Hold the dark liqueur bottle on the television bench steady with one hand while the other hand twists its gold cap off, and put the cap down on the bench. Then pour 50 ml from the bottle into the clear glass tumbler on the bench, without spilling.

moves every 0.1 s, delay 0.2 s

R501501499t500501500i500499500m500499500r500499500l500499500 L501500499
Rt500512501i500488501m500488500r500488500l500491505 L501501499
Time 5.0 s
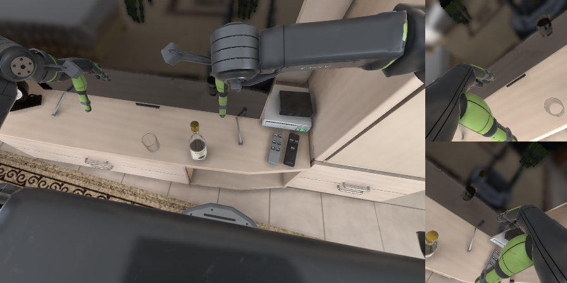C561 R506592335500600500517500599096t515488623i521606624m504606625r487607622l472604602e579538304 L413606349500600500483500401096t515512623i521394624m504394625r487393622l472396602e377586262

Rt500511501i500487501l500492504 L501502499500500499500
Rt500514501i500487501m500488500r500489500 L503504498501499498500
Rt500512500i500489500m500488500r500488500l501489503 L504506497501498496500
Rt500507501i500497500m500498500r500493500l500496502 L506508495501498495500
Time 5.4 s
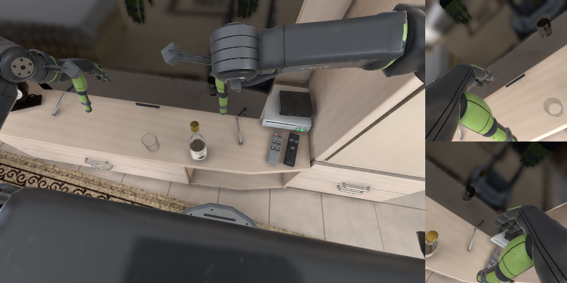C561 R506592335500600500517500599078t515500624i521592626m504594625r488595622l472594607e579538304 L414607348501600500484501401096t515512623i521394624m504394625r487393622l472396602e377587261

Rt501525498i500488499m500493499r500493500l500495501 L507511494501498494500
Rt500508500i500497500m500498500l499500499 L509513493502497492500
Rt502526495i500486499m500490499r500498500 L510516492502496490500
Rt500489500i500503500m500498500l499502499 L512519491502496488500
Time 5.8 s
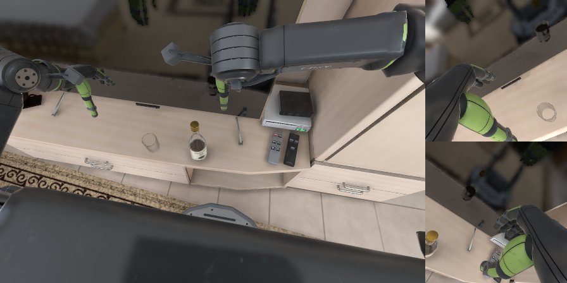C561 R506592335500600500517500599049t515520624i521581625m504586625r488585622l473584610e579538304 L417611346511599502488504401096t515512623i521394624m504394625r487393622l472396602e380593256

Rl499504499 L515522490503495487500
Rl500503499 L516524489503495487500
Rt499493500i500503500l499504499 L517526488503495486500
R500501500 L518526489503495485500
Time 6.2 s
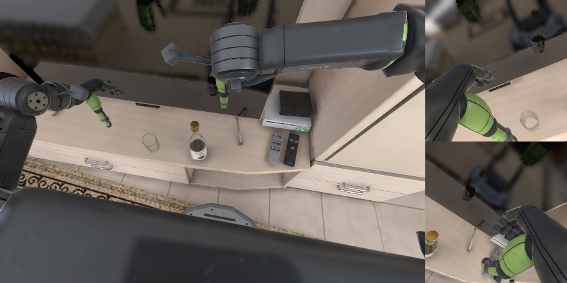C561 R506592335500600500517500599057t515511624i521583625m504584625r488585622l473585610e579538304 L423619342529596508496509401096t515512623i521394624m504394625r487393622l472396602e388603246

R498502501l499503499 L519527489503494485500
R496504501500502500500l500503499 L519527489503494486500
R494506502500503500500 L518527489503495486500
R491507503500503500500 L518527490503495485500
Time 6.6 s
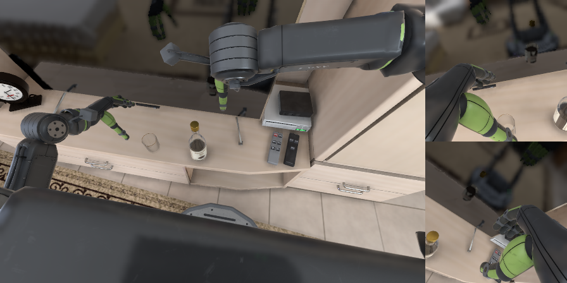C561 R505592335500600500518500598060t515509624i521584625m504584625r488585622l473585610e577538304 L432630338548587515507514401096t515512623i521394624m504394625r487393622l472396602e400612234

R488509503500504500500l499502499 L518528490502495485500
R486511504500505500500 L518527491502495485500
R485513504501506500500 L518527492503494485500
R484514505501506500500 L518527493503494486500
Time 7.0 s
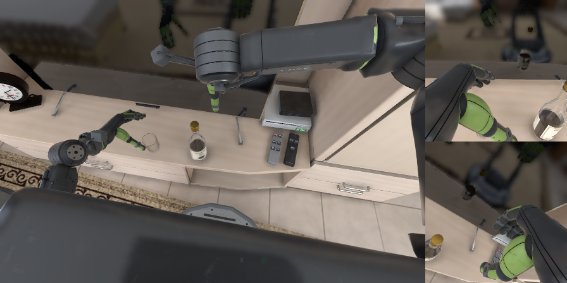C561 R500596336500600499524501597060t515509624i521584625m504584625r488585622l473585610e570540307 L440641335564573522517515403096t515512623i521394624m504394625r487393622l472396602e411615225

R484515505500506501500l500503499 L518526493503494486500
R485516504500507501500l499504499e479515504 L519525494503495485500
R487516504500507500500l499503499e480521503 L519524494503495485500e519505495
R488516504501506500500l499503499e480520501 L518524496503495486500e518506497
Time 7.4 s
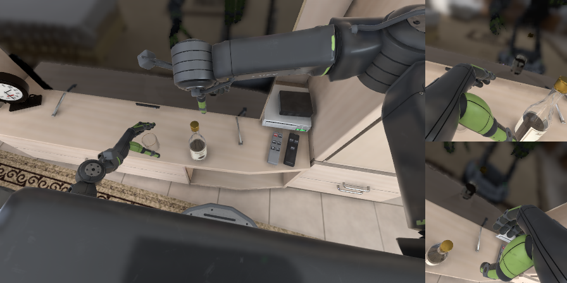C561 R493602338500600500533500594060t515509624i521584625m504584625r488585622l473584611e561545308 L448651332576557531528514405096t515512623i521394624m504394625r487393622l472396602e421617220

R488517504501506500500 L517525496503495486500e523508500
R489516503500507500500 L517523498503494485500e532508504
R491518503500507500500e484514499 L517524498503494485500
R492517503500507500500e485519498 L517522500503495486500
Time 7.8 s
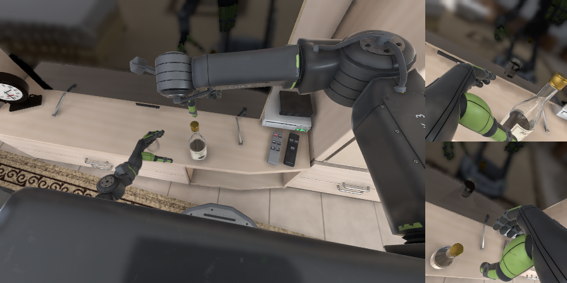C561 R487608340500600500542500591060t515509624i521584625m504584625r488585622l473584611e553552309 L456660331584537540539511408096t515512623i521394624m504394625r487393622l472396602e432621220

R492518502500506500500l500503499e486520497 L517521500502495486500e526506512
R493518502501506500500l499504499 L516520501502496487500e516504513
R494519501501507500500 L514519501502496489500e511504514
R496520501500507501500 L512516503502496490500e509504514
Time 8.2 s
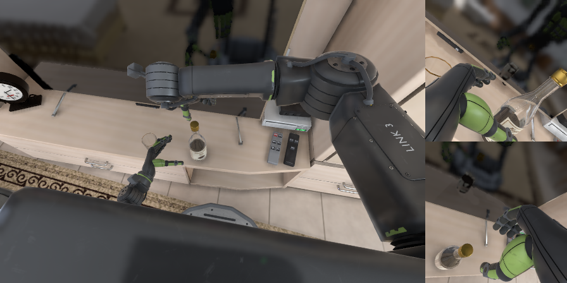C561 R484615341500600500551500586060t515509624i521584625m504584625r488585622l473584611e546560308 L463668331586518547547505412096t515512623i521394624m504394625r487393622l472396602e444624226

R497519501500506501500 L511513503502497492500e508503513
R498518501500506500500 L509511503501497493500e506502512
R498516500500505500500l500502499e491511496 L507509503501498494500e503502509
R499514500500504500500e494513496 L506507503501499496500e501502507
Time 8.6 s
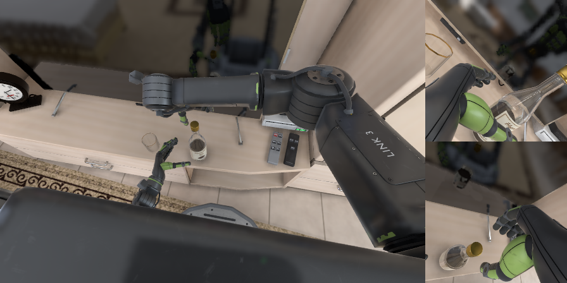C561 R482623342500600500559500581060t515509624i521584625m504584625r488585622l473586610e541565306 L467673333585505552552501415096t515512623i521394624m504394625r487393622l472396602e448625232

R500511500501503500500e496513496 L504506502e499501504
R500507500501503500500l499502499 L503504502500500499500e498500502
R501506500l499503499 L502503501e496500500
Rl499503499 Le497499498
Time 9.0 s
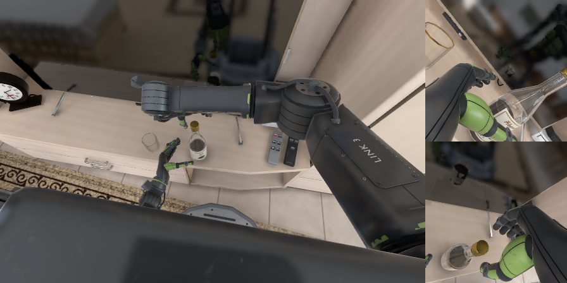C561 R481628342500600501563500577060t515509624i521584625m504584625r488585622l473584611e539570304 L469675334585501553553500415096t515512623i521394624m504394625r487393622l472396602e448626236

Rl499504499 L501502500
hold
Rl500503499
Rl499503499
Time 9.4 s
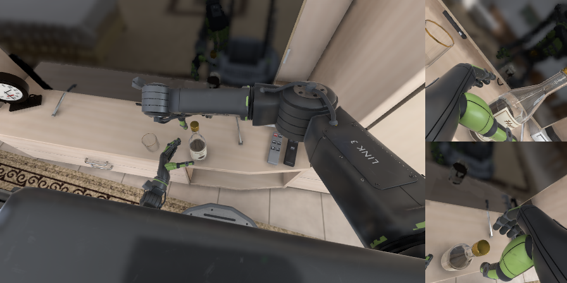C561 R482629342500600501564499577060t515509624i521584625m504584625r488585622l473585610e539571304 L469675334585501553553500415096t515512623i521394624m504394625r487393622l472396602e447626236

hold
hold
R501502499l500503499
L500502500
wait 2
Rl499503499 L501501500
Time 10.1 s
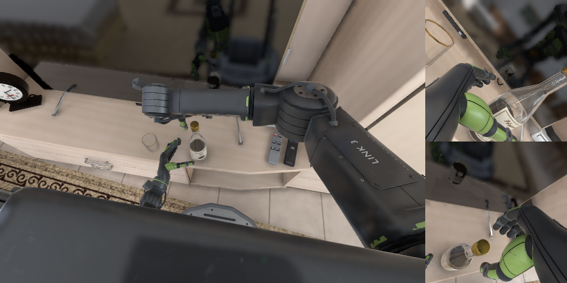C561 R482629342500600501564499577060t515509624i521584625m504584625r488585622l474584611e539571304 L469675334585501553553500415096t515512623i521394624m504394625r487393622l472396602e447626236

Rl499504499 L502502501
L504503502e497500500
L508504504e497500503
L510506507e500501507
L513507508e501501509
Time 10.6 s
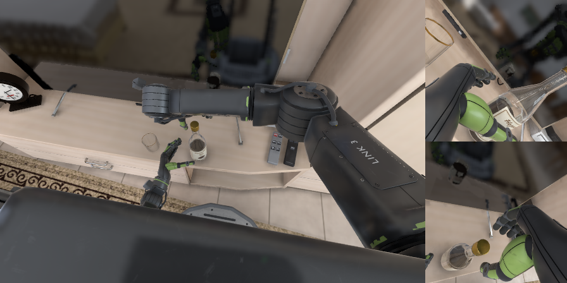C561 R482629342500600501564499577060t515509624i521584625m504584625r488585622l473586610e539571304 L470676334585501553553500415096t515512623i521394624m504394625r487393622l472396602e447626238

L513507508e500501509
L513506508e500500510
L513505508e500500510
L514504509e500500509
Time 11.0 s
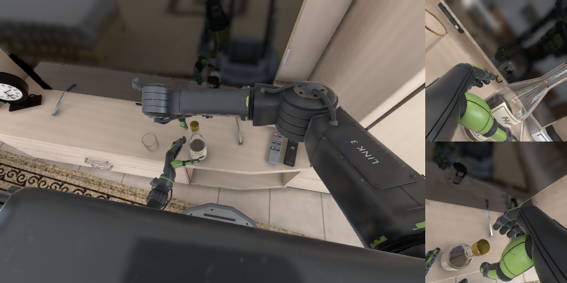C561 R482629342500600501564499577060t515509624i521584625m504584625r488585622l473586610e539571304 L475678338585501553553500415096t515512623i521394624m504394625r487393622l472396602e447627243

L514504508e501500509
L513503508e502500508
L512503507e502500506
L508502505e501500503
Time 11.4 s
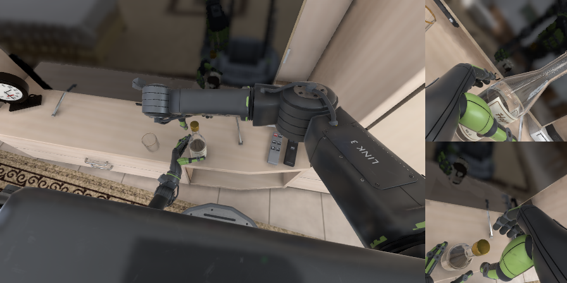C561 R482629342500600501564499577060t515509624i521584625m504584625r488585622l473586610e539571304 L481679341585501553553500415096t515512623i521394624m504394625r487393622l472396602e448627248

L505501503e499500501
Le499499499
L501502500
hold
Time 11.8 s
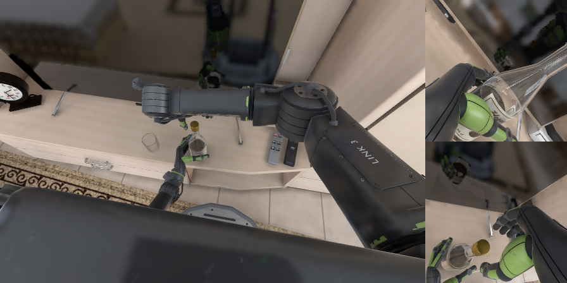C561 R482629342500600501564499577060t515509624i521584625m504584625r488585622l473586610e539571304 L484679343585501553553500415096t515512623i521394624m504394625r487393622l472396602e448627250

hold
Lt500496501i500505501m500505500r500505500l500503502
hold
Li500507501m500505500r500505500l500503502
Lt500493500i500506500m500505500r500505500l500504502
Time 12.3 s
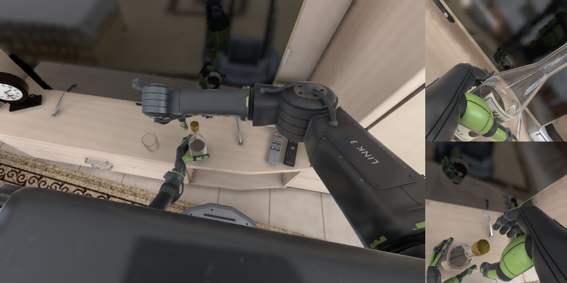C561 R482629342500600501564499577060t515509624i521584625m504584625r488585622l473586610e539571304 L484679343585501553553500415096t515509624i521399625m504398625r488397622l472398604e448627250

Lt500494500i500505500m500505500r500505500
Lt500495500i500504500m500505500r500505500l500503501
Lt500495500i500505500m500505500r500505500
Lt500494500m500505500r500505500
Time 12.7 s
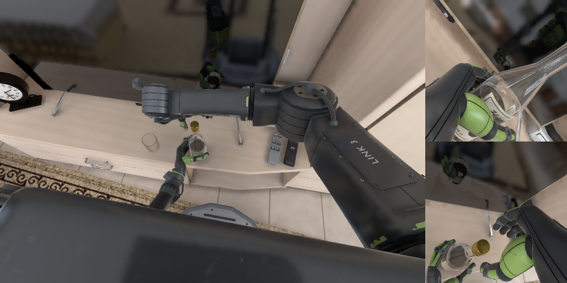C561 R482629342500600501564499577060t515509624i521584625m504584625r488585622l473586610e539571304 L484679343585501553553500415083t515502624i521405625m504403625r488403622l472402606e448627250

Lt500494500i500504500m500505500r500505500l501509504
Lt500494500i500505500m500505500r500505500l501515504
Lt500494500m500505500r500505500l501513503
Lt500495500i500505500m500505500r500505500l500501500
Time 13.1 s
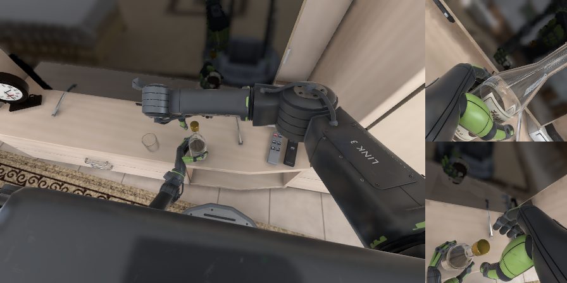C561 R482629342500600501564499577060t515509624i521584625m504584625r488585622l473586610e539571304 L484679343585501553553500415070t515496624i521411625m504410625r488409622l472410609e448627250

Lt500495500i500505500m500505500r500505500l500497500
Lt499500500i500505500m500505500r500505500
Li501500500m500505500r500505500
Lt500498500m499500500r499500500
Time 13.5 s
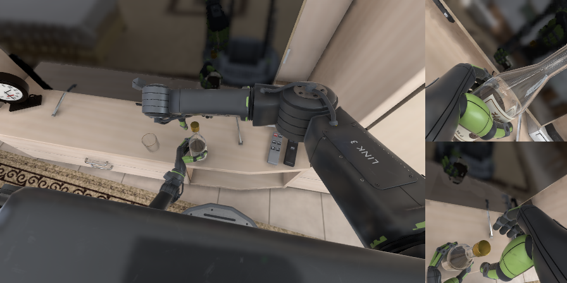C561 R482629342500600501564499577060t515509624i521584625m504584625r488585622l473586610e539571304 L484679343585501553553500415062t515492624i521416625m504415625r488415622l472410609e448627250

Lt501476498i500510499m500504499r500502500
Lt503456490i499522497m500509498r500505500l500502500
Lt505445481i499529494m501515497r501508499l500503501
Li499529494l500504501
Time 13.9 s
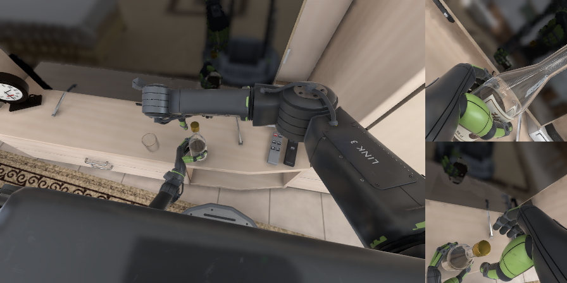C561 R482629342500600501564499577060t515509624i521584625m504584625r488585622l473586610e539571304 L484679343585501553553500415058t515490624i521417625m504416625r487415622l473411609e448627250

Lt505446480i499532493m500518496l500504501
Lr500508499l500504501
hold
Rl500500499
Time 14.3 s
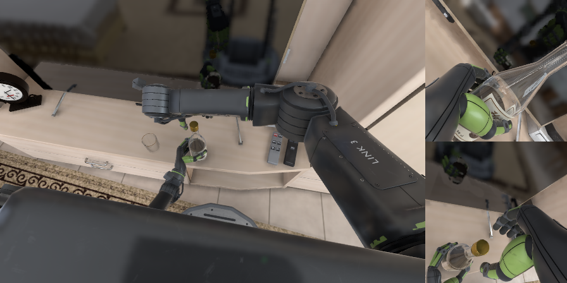C561 R482629342500600501564499577060t515509624i521584625m504584625r488585622l473586610e539571304 L484679343585501553553500415057t516488624i521417625m504416625r487415621l472412609e448627250

Rt500498501i500503501m500502501r500499500
Rt500491501i501510501m501507501r500484495l501492500
Rt500484500i502514501m501515501r501462477l504470493
Rt500482498i502517498m502518500r502459458l505457471
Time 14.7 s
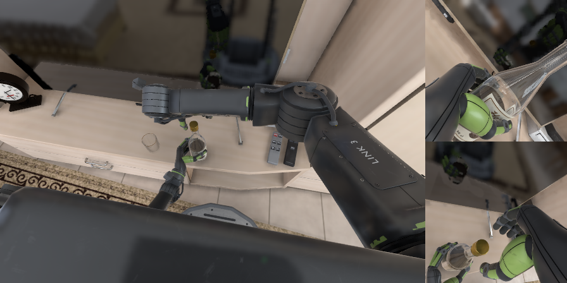C561 R482629342500600501564499577067t515506625i521588626m504586626r488581621l474583611e539571304 L484679343585501553553500415057t516488624i521417625m504416625r487415621l472412609e448627250

Rm502515499r502474455l504465454
Rm501508499r502492471l502486461
hold
Ri501503499l500502493
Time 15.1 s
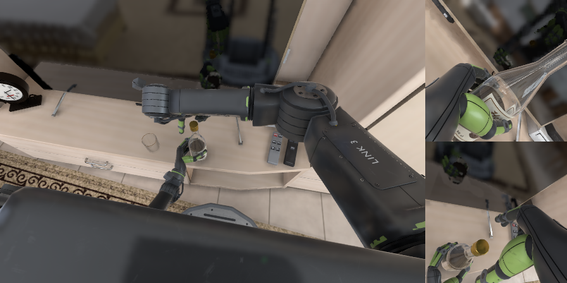C561 R482629342500600501564499577096t515489623i523603625m506605625r490540572l478537568e539571304 L484679343585501553553500415057t516488624i521417625m503416625r487415621l472412609e448627250

Rt500510501i501496500m500494500r500500496l500501496
R500502500t500516501i501489500m500488500 Lt503447479r501509500l501503501
R500503500500501500500t500515501i500490500m500488500
R500505500t500512500m500488500
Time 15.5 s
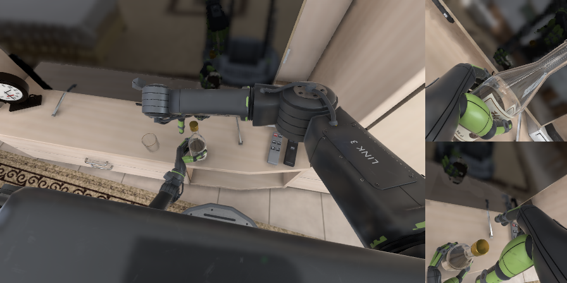C561 R482629342500600501564499577087t515497624i524597627m506600625r490540567l478539560e539571304 L484679343585501553553500415057t516488624i521417625m503416625r487415621l472412609e448627250

R500507500500501500500t500512500i500492499m500488500 Lt503447480l501503501
R500509500t500507500i500489500m500488500
R500510500500501501500t500505500i500489500m500495500
R500510501500502501500t500502500i500495500m500495500
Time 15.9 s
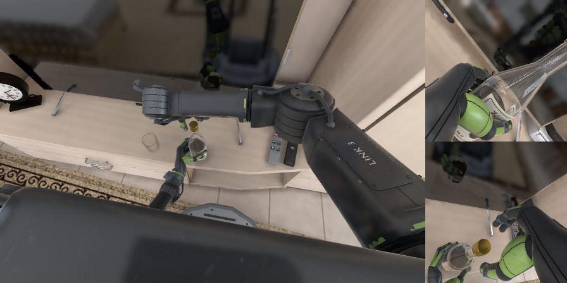C561 R481632342500600501565499576058t515512624i524585626m506584625r490540567l478539560e538572303 L484679343585501553553500415057t516489624i521417625m504417625r487416622l472410609e448627250

R500510501t500504500l501500499
R500510500500501500500t501520497i499492499m500489498r500500498l501500498
R500510500500501500500t501506499i500495499m500496499r500500499l500500499
R500510500500501500500t500496500i500501500m500501500
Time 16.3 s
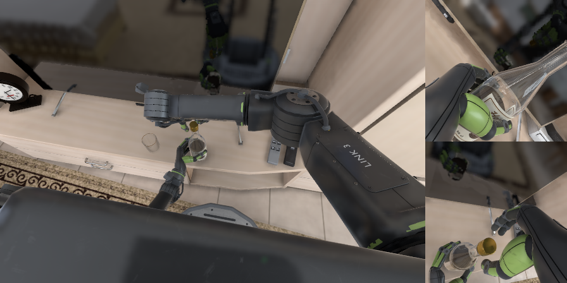C561 R481636342500600500566500575045t515519624i523579625m506578625r490540566l479539559e537574303 L484679343585501553553500415057t516489624i521417625m504417625r487416622l472410609e448627250

R499509500500501500500t500488501m500505501r500500501l500500501
R499506500500501500500
R500504500t500497500i500501500
hold
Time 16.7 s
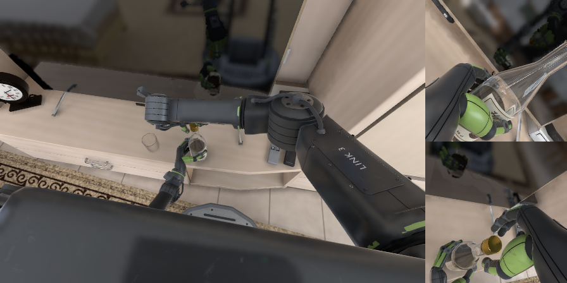C561 R481639342500600500567500574050t515514624i524579625m506579625r490540566l479539559e535575302 L484679343585501553553500415057t516489624i521417625m504417625r487416622l472410609e448627250

hold
Lt502447480m501517496
hold
Rt500506500i500495500m500495500
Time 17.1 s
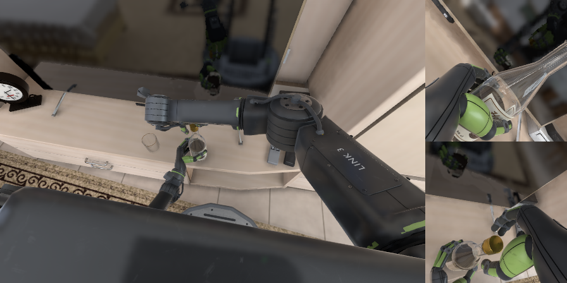C561 R481639342500600500568500574051t515514624i524579625m506579625r490540566l479539560e535576302 L484679343585501553553500415057t516489624i521417625m504417625r487416622l472410609e448627250

hold
Ri500495500m500495500
Rt500504500i500495500m500495500
Ri500495500m500495500
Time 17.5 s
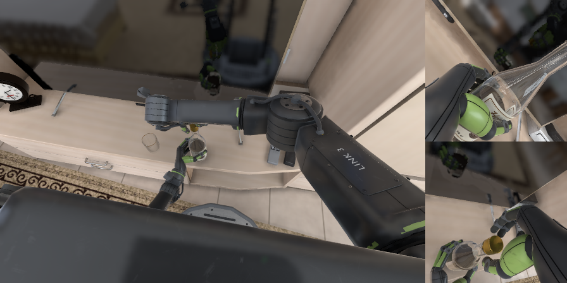C561 R481639342500600500568500574041t515519624i524575625m506574625r490540566l479539560e535576302 L484679343585501553553500415057t516489624i521417625m504417625r488416622l472410609e448627250

Rt500503500i500495500m500495500
Rt500503500i500495500m500495500
Rt500503500i500495500m500495500
Rt499504500i500495500m500495500
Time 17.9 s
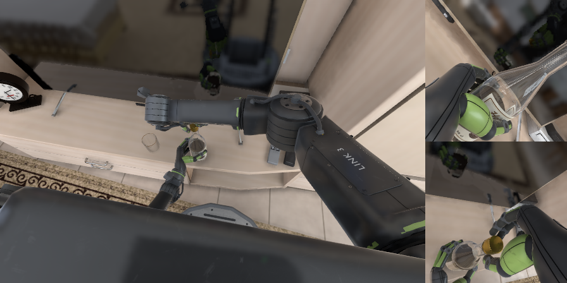C561 R481639342500600500568500574031t516522624i524568625m506568625r490540566l479539560e535576302 L484679343585501553553500415057t516489624i521417625m504417625r488416622l472410609e448627250

Ri500495500m500501500
Rt499500500i500499500m500499500
Rt502519495i499491497m500490496r500501498l500500499
Rt504535487i498483494m499482493r500500497l500500497
